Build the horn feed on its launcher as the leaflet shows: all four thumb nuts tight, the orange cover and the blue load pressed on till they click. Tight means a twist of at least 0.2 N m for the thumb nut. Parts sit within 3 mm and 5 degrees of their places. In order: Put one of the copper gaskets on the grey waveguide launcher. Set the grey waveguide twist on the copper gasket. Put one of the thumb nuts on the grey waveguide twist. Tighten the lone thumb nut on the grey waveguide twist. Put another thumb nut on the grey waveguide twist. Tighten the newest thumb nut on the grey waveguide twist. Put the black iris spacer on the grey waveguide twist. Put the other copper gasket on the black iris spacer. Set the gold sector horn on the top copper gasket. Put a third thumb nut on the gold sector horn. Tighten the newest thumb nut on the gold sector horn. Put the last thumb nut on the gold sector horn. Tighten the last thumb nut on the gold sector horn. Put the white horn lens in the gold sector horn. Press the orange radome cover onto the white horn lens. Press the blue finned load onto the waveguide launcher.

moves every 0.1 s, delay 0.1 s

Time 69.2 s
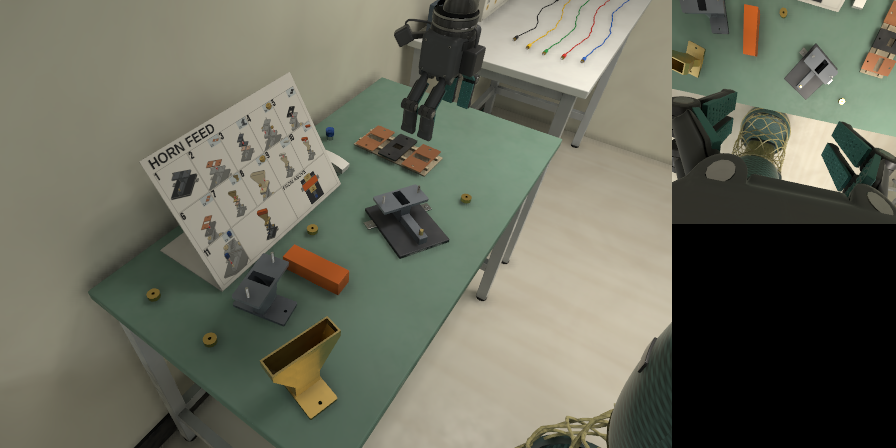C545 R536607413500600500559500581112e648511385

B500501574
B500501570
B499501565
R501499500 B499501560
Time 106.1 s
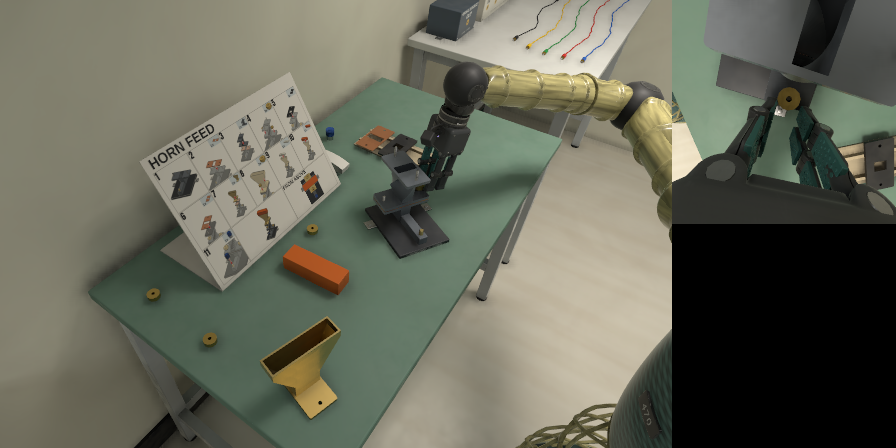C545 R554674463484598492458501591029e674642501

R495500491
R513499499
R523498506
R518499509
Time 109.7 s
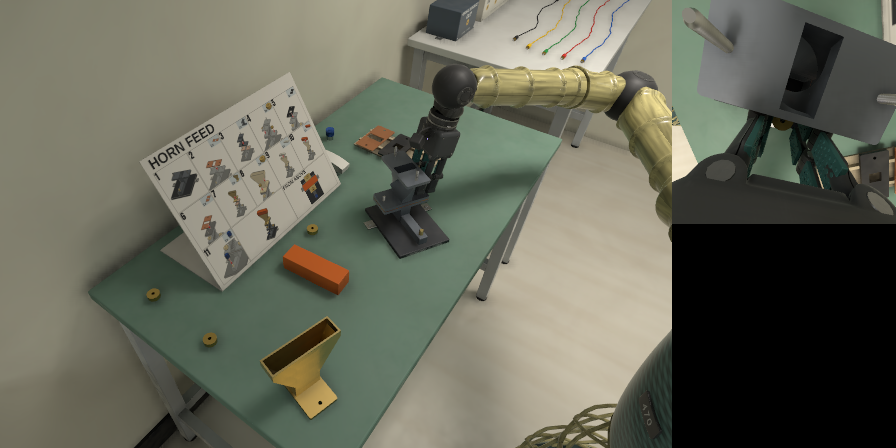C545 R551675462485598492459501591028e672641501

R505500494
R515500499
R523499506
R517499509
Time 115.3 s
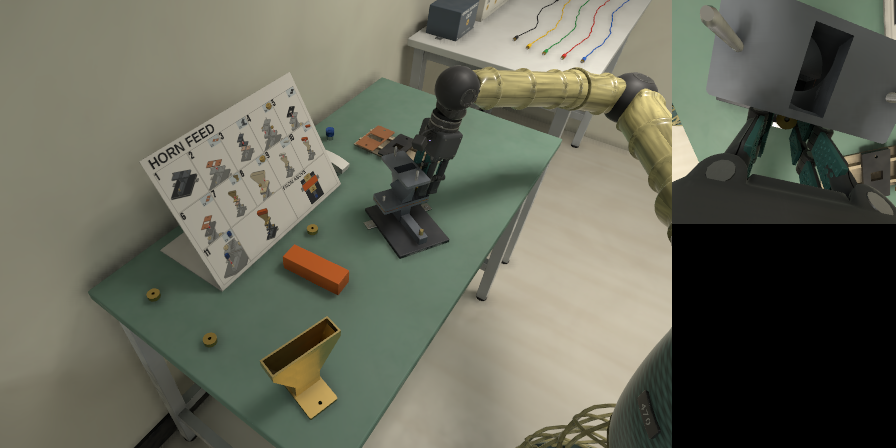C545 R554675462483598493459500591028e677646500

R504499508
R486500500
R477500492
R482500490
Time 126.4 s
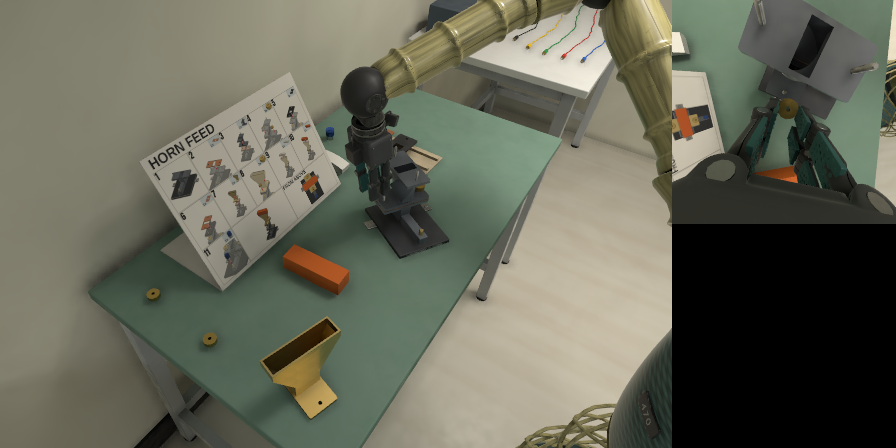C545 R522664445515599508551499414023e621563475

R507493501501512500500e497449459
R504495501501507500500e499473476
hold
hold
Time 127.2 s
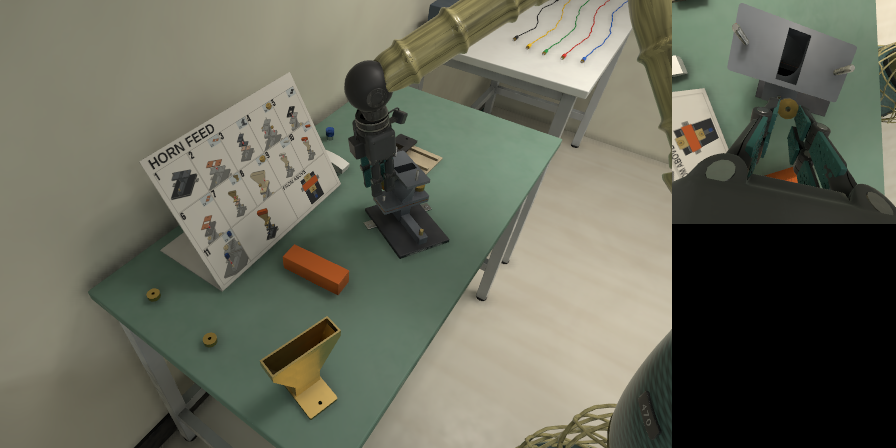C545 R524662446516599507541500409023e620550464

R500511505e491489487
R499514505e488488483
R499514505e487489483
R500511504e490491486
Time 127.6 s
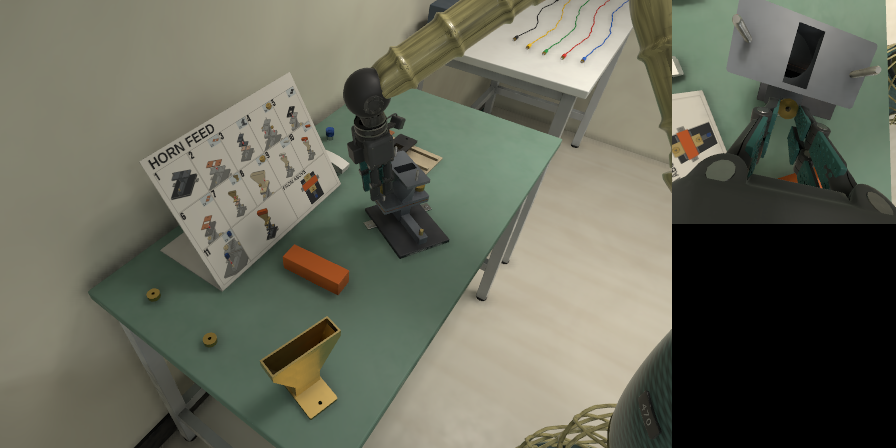C545 R524668448516598507541500409023e615545458

R500506502e493492489
R501502500e496496494
Re499498498
R500500499
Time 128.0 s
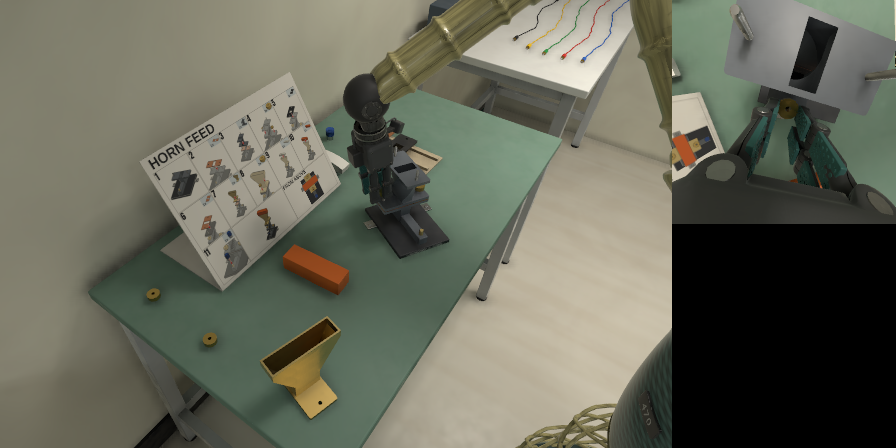C545 R524669449516599507541500409023e614543455

hold
hold
R501501500e499499498
R502503501e498497495
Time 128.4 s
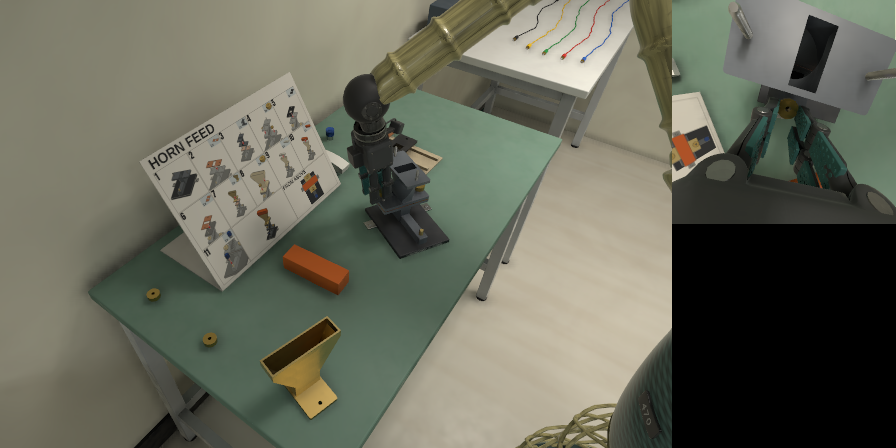C545 R524670449516599507541500409023e613543454

R502504502e498496494
R502505501e497497495
R501505500e496498495
R501506500e494498494
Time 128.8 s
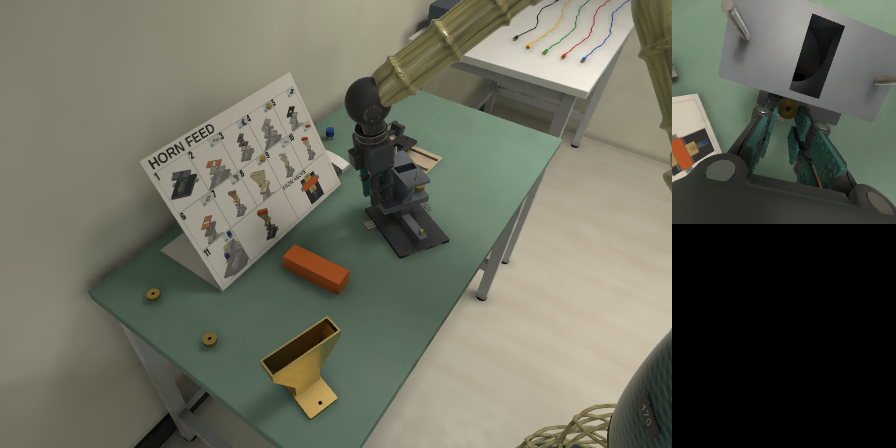C545 R525672449515599507541500409023e612542452

R501505500e494498495
Re496498497
hold
hold
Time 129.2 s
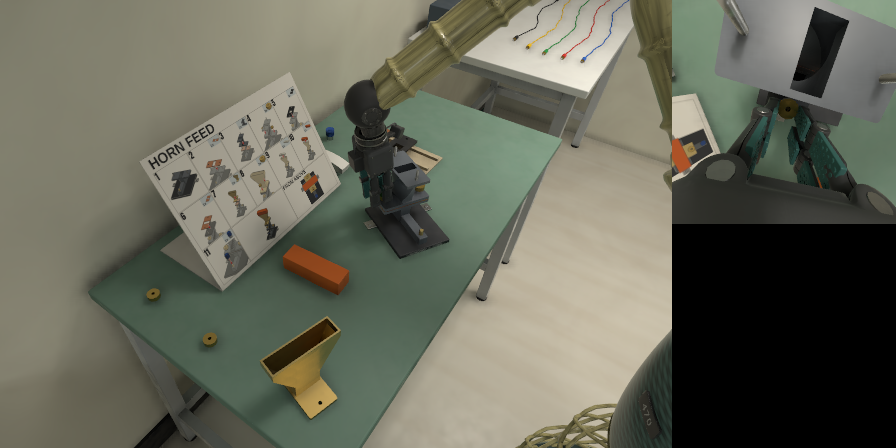C545 R524672449516598507541500409023e610541450

R500500500
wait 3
R500500500500500500515
R500500500500500500504
hold
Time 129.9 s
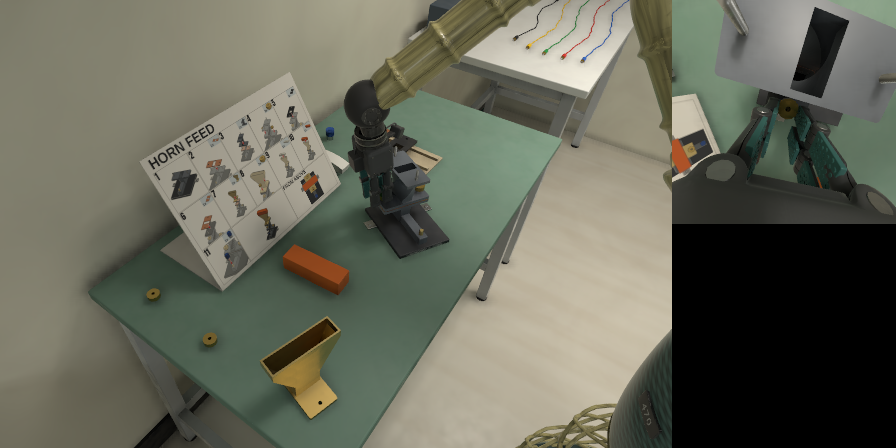C545 R525673449516599507541500409035e610541450

R494502499e491498493
R488505498e480496483
R490505494e482493480
R499503492e490491482
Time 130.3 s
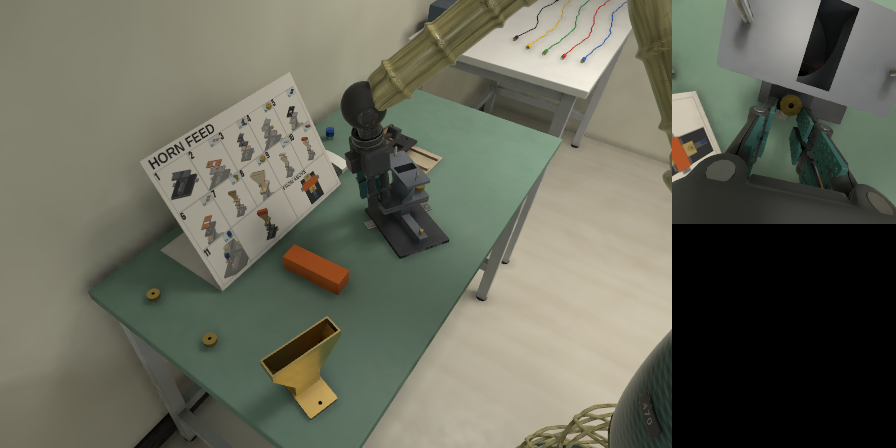C545 R522674448516598507541499409027e604539445

R513501497e500486481
R523499506e506482478
R519499509e503486482
R507498508e497493488
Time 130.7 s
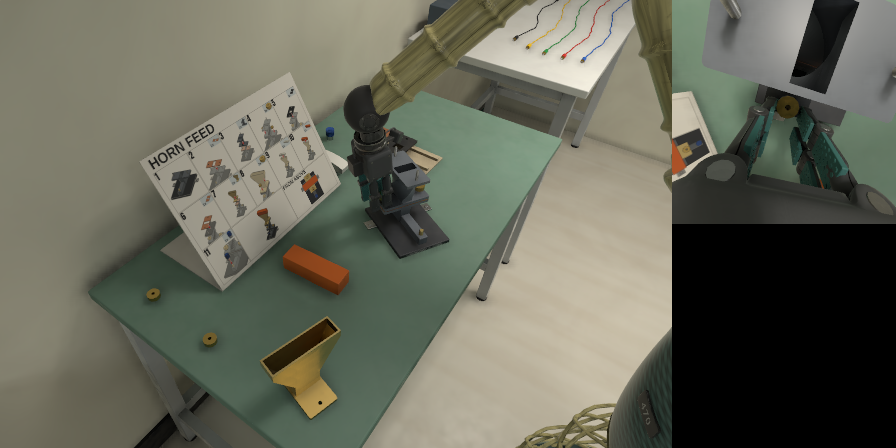C545 R527675450515599507542500409028e605534437

R489499502e483497481
R477501494e471498470
R480500489e476497473
R494500490
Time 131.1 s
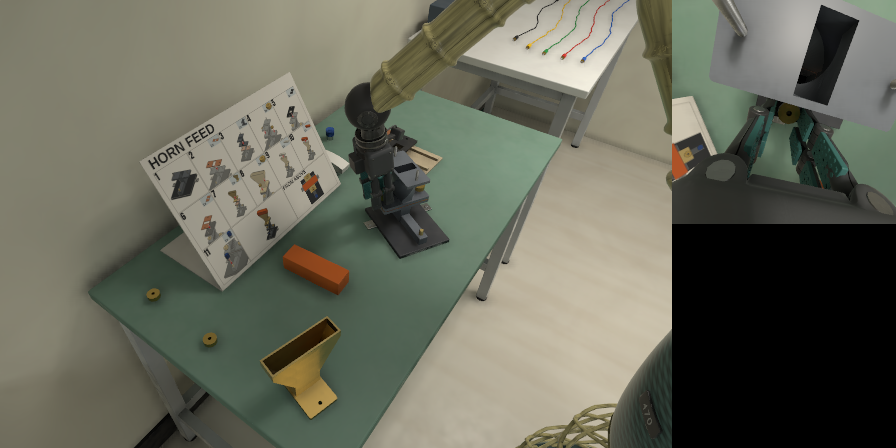C545 R522674448517598506541499409028e597532427

R512500498
R523499506
R519499509
R507499508
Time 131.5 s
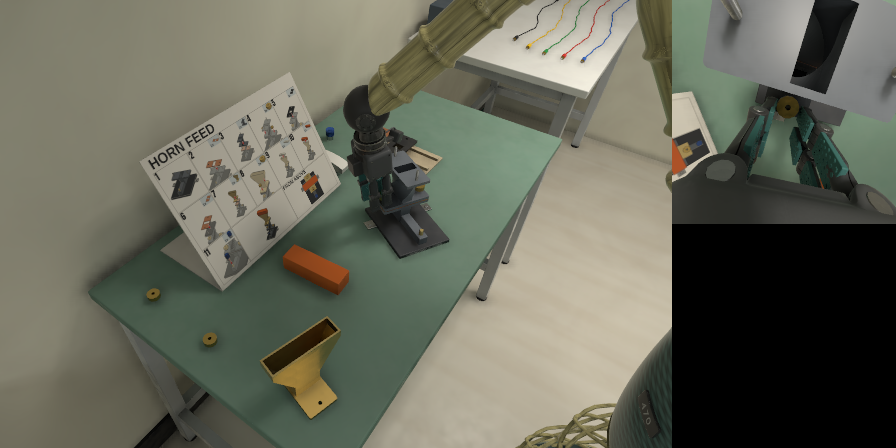C545 R527674449515599507542500409028e600530427

R490499502e494505504
R477500494e486507499
R480500490
R494500490
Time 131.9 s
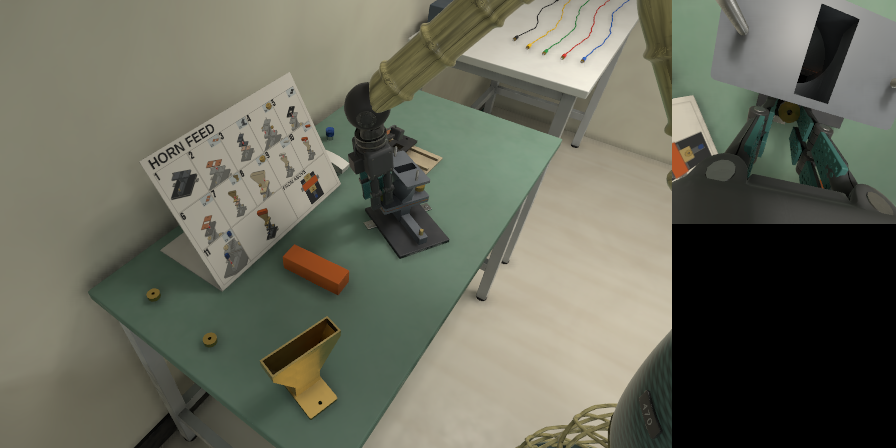C545 R522674448517598506541499409028e596532427

R512500497
R523499506
R520499509e515497508
R507499508
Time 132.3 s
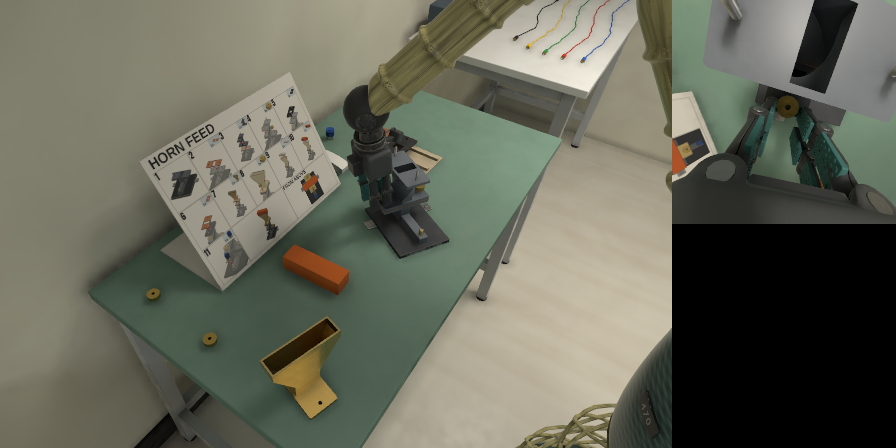C545 R527674450515599507542500409028e600530427

R489500502
R477501494
R480500490
R494500490
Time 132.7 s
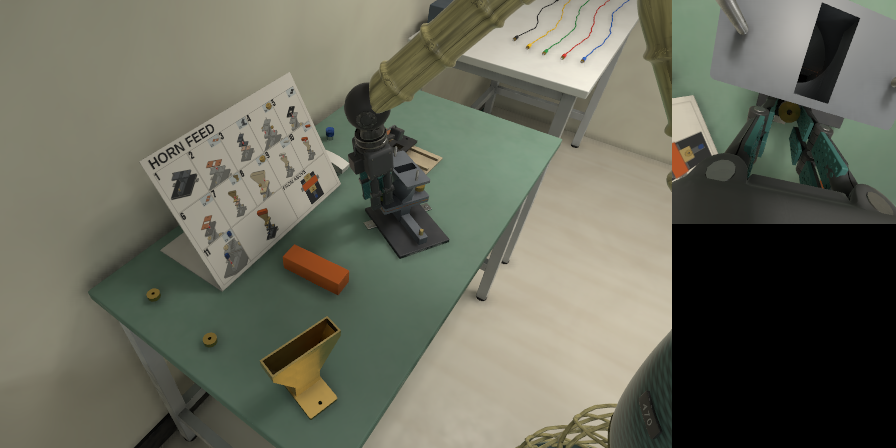C545 R522674448516598506541499409028e596532426

R512499497e509495501
R523499505e518494507
R520500509
R507499508
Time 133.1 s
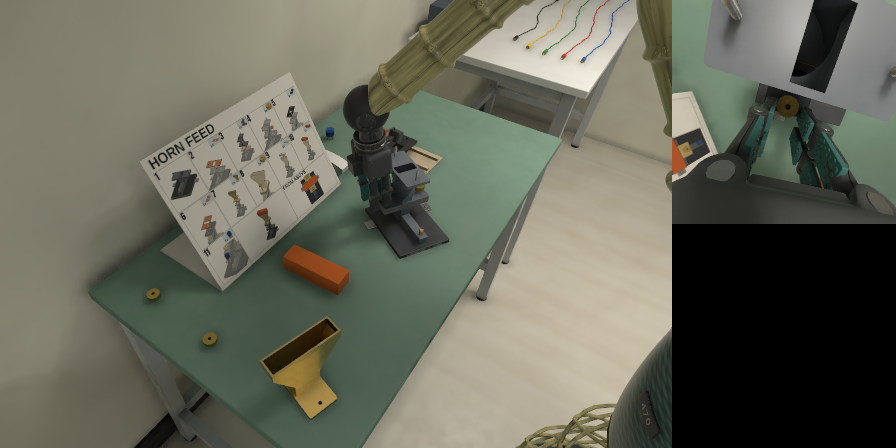C545 R527674450515599507542500409028e600531428

R489499502
R477501494
R481500490
R493500490e497499496
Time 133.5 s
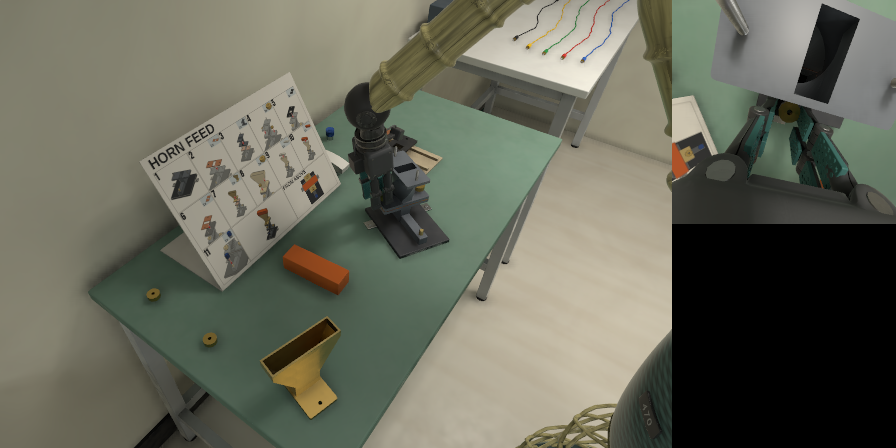C545 R522674448516598507541499409028e596532426

R511500497e509496502
R523499506e517493505
R522499505
R512499500
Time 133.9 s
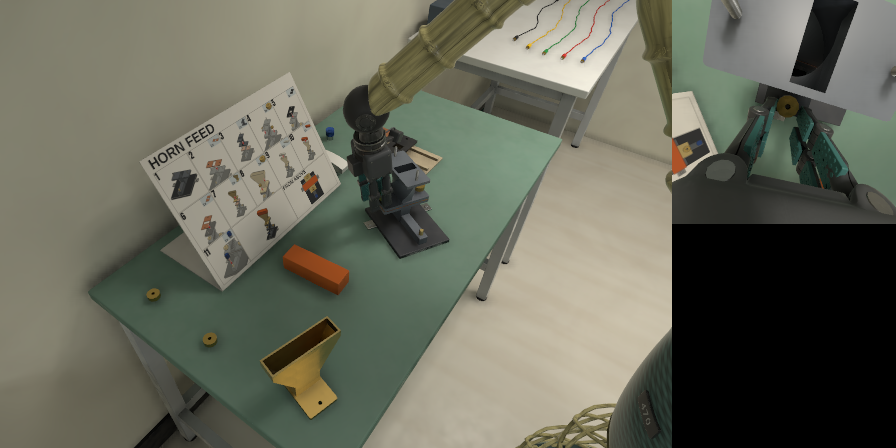C545 R527674449515599507542500409028e601530427

hold
hold
R500500502
R496499505
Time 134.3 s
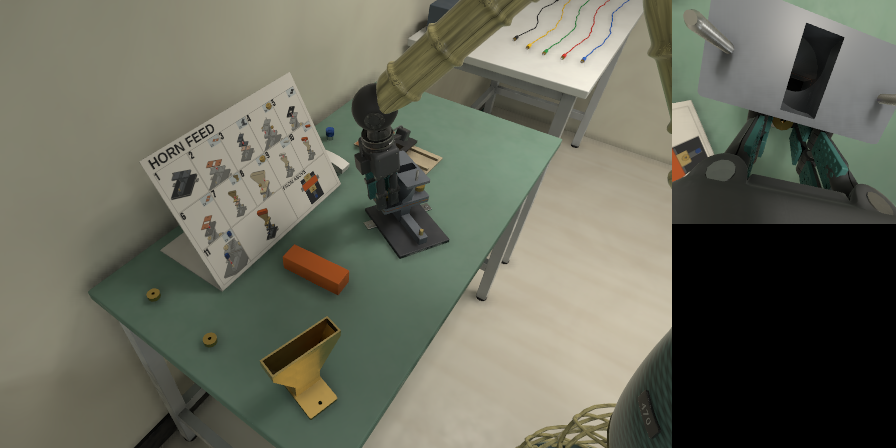C545 R528674450515599507542500409028e601530428

R485499500
R476500492e485506498
R482500489
R497500491
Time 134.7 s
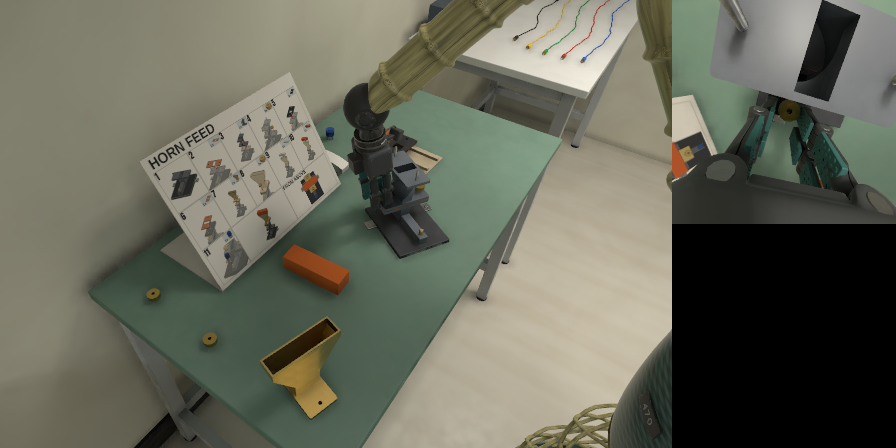C545 R522674448516598507541499409027e596532427

R515499498
R523498507
R518499510
R504499507e504503507
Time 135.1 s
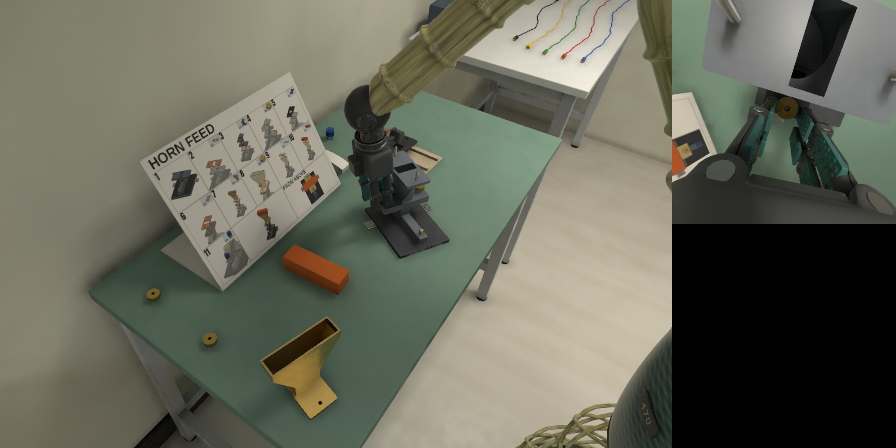C545 R527674450515599507542500409028e600530427

R486499500e493506503
R477501492e485506497
R483500490
R498500491
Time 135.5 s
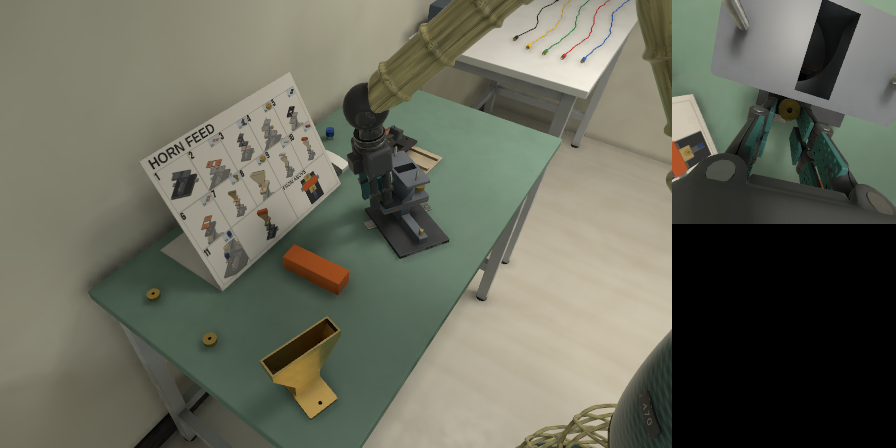C545 R522674448516598506541499409027e596532427

R515499498
R523499507
R517499509
R504499507
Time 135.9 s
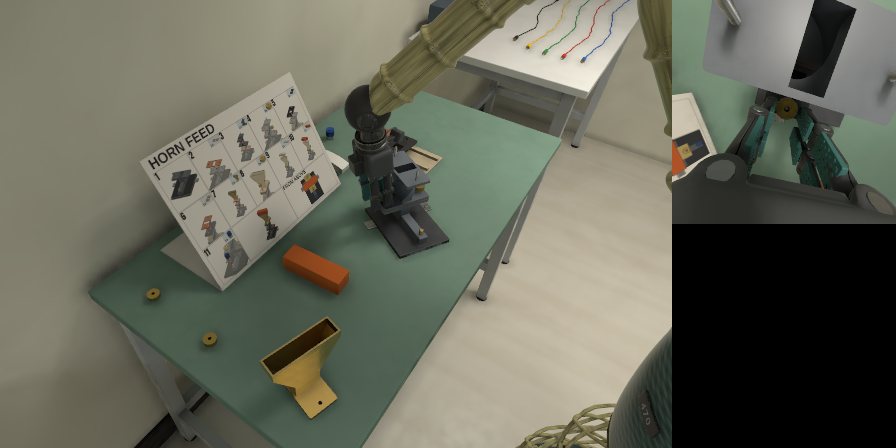C545 R527674450515599507542500409027e600530427

R486500501e493506504
R477501493
R483500490
R497500491
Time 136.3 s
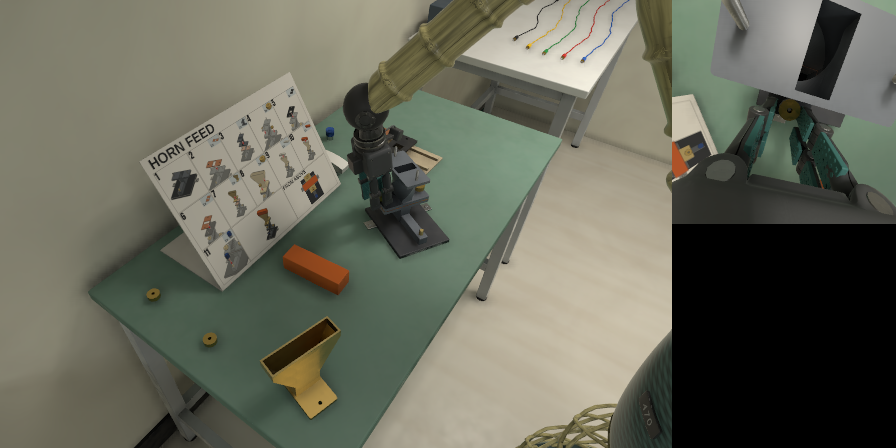C545 R522674448516598506541499409027e596532427

R514499498
R523499507e517493506
R518499510
R504499508
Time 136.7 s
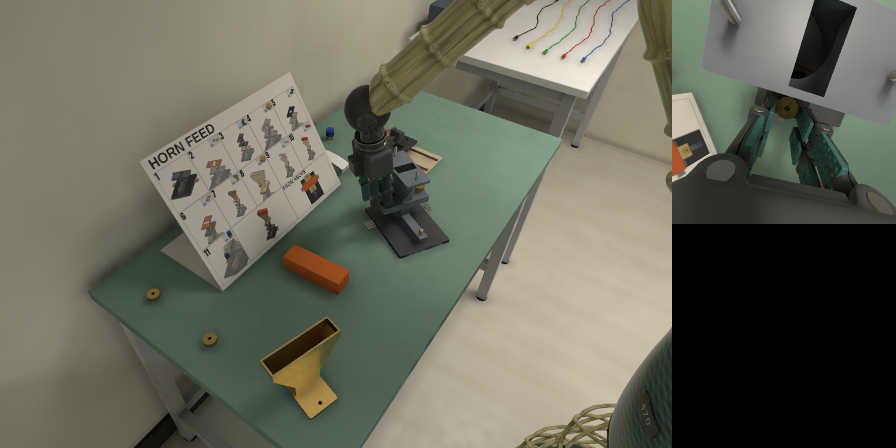C545 R527674450515599507542500409028e600530428

R486499500
R477500492
R483500489e489503495
R497500491
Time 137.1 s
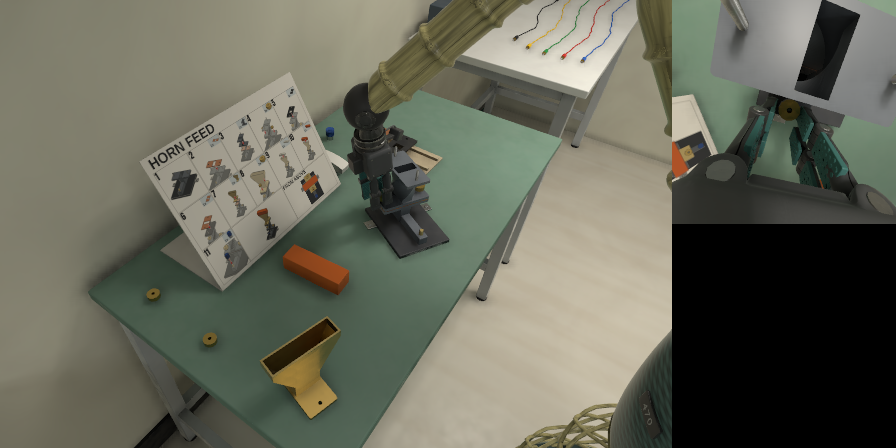C545 R522674448516598507541499409027e596532427

R514500499
R523499506
R520499504
hold
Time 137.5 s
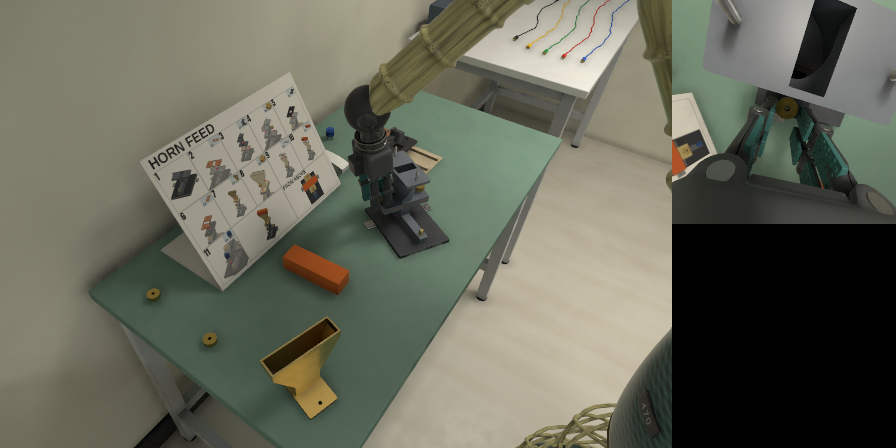C545 R527674450515599507542500409028e600530427

hold
hold
R499500502
R496500505e499505508
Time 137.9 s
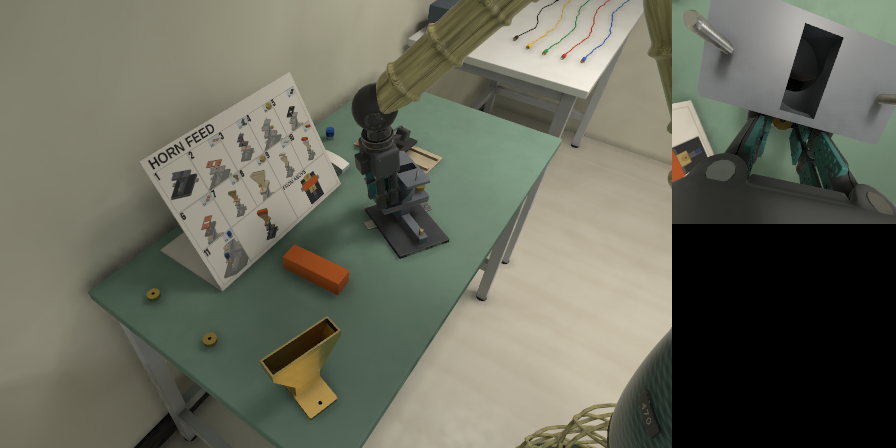C545 R528674450515599507542500409028e600530427

R485500500e493507505
R477500493
R482499490
R497499491
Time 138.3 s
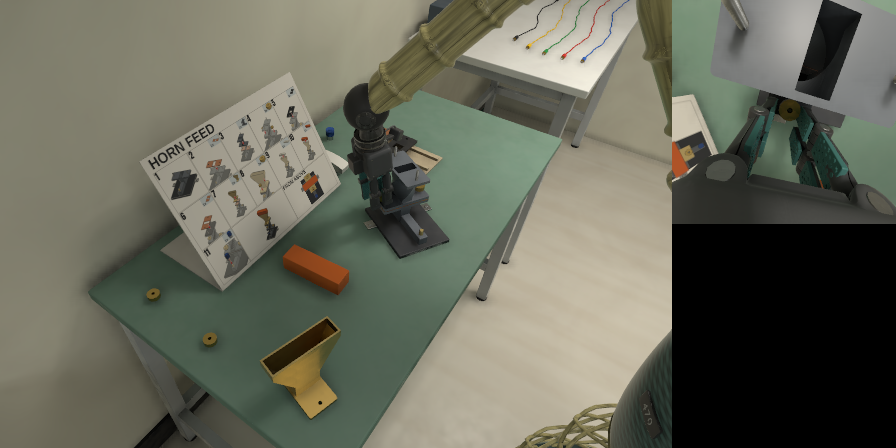C545 R522674448516598507541499409027e596532427

R515499498
R523499507e517494506
R518500509
R504500508
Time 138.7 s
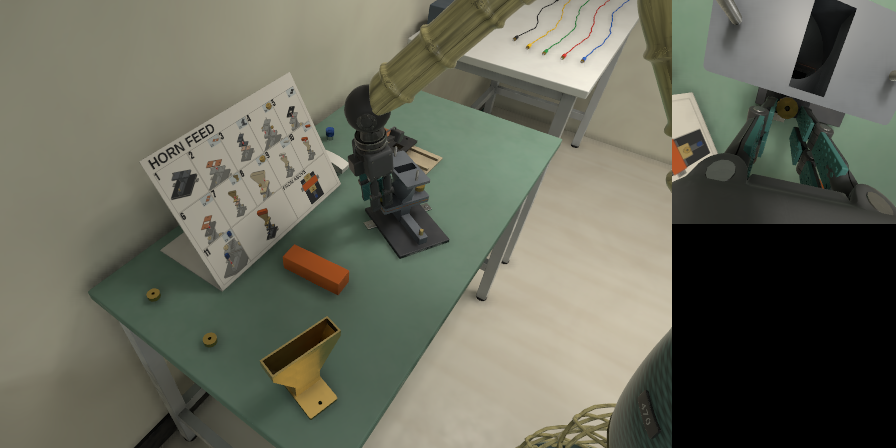C545 R527674450515599507542500409028e601530428

R486500500
R476500492
R482500490
R496499491e500499497
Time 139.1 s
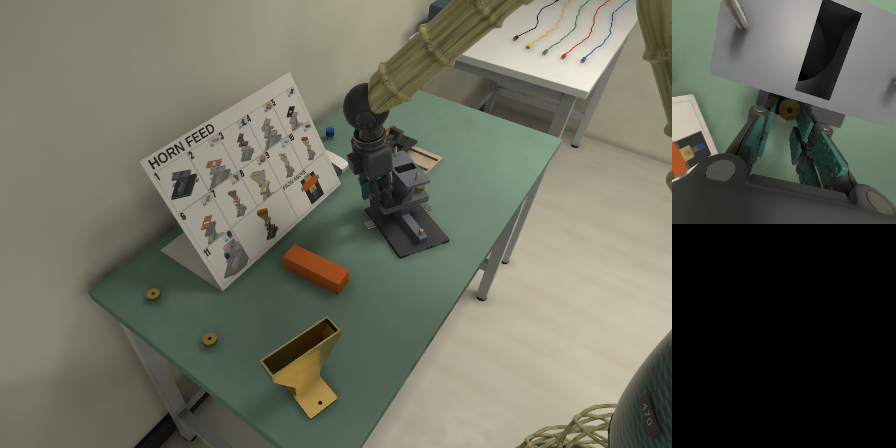C545 R522674448516598507541499409027e596532426

R515499498e511495503
R524499507e517494506
R521500510
R505500508
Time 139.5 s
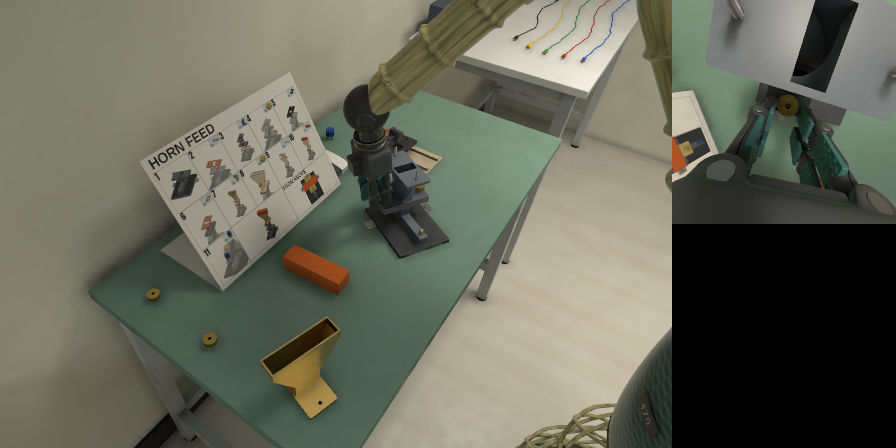C545 R527674450515599507542500409028e601530428

R486500500
R476501492
R479501489
R495500491e500498496
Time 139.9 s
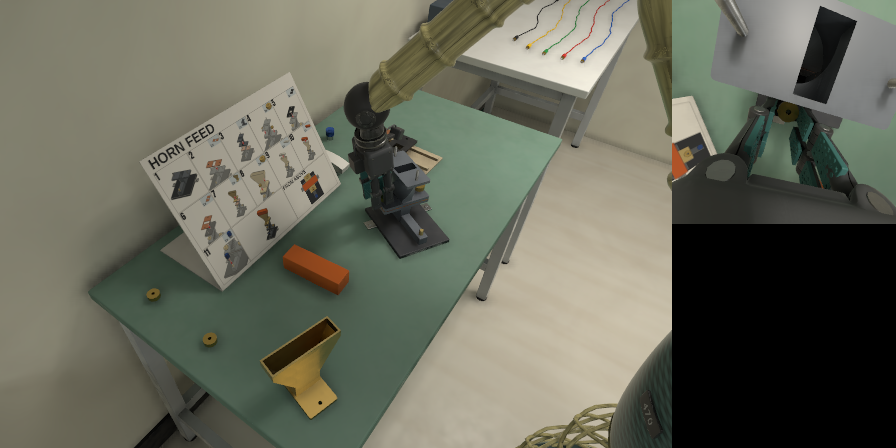C545 R522674448518598506541498409028e596532426

R514499498e512494502
R523499507
R520500510
R506499508
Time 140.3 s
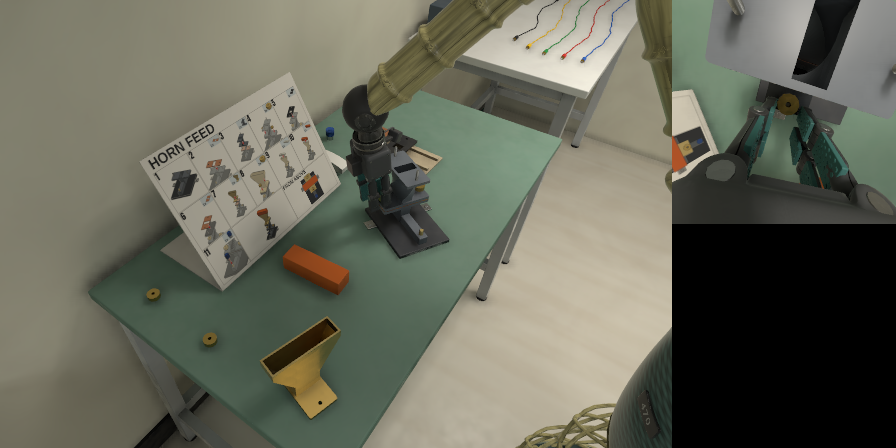C545 R526675450515599507542500409028e600530428

R487500500
R477501492e485506497
R481500489
R496500491
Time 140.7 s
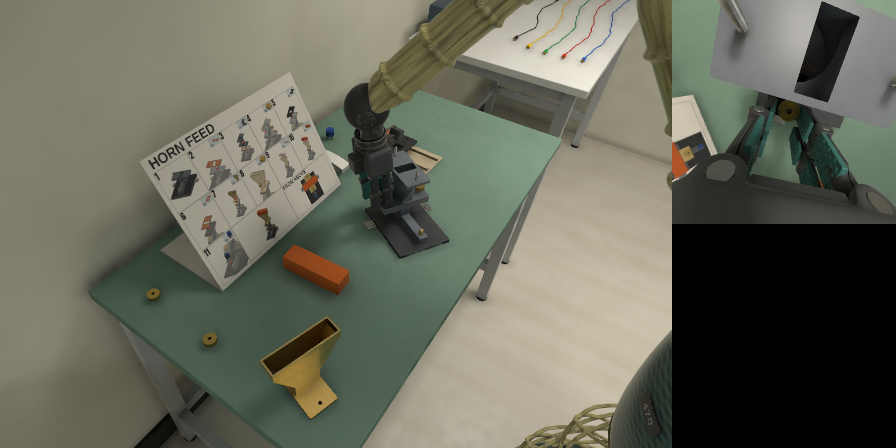C545 R522674448517598506541499409027e596532427

R514499499
R522498506500497501500
R515499502500482500500e518497511
R502498495500469499500e512502514
